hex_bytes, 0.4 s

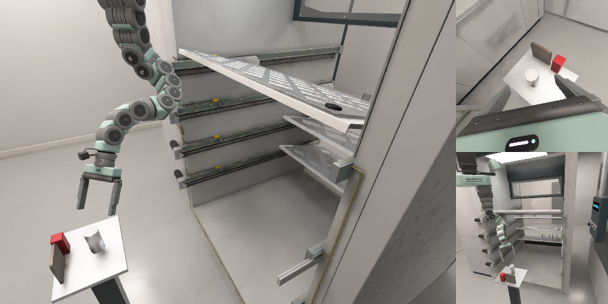R -442 581 565, -14 79 -59, -97 0 22, 110. Base. Camera 1555, 0 53 85, 100 0 0

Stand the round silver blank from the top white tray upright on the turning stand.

done
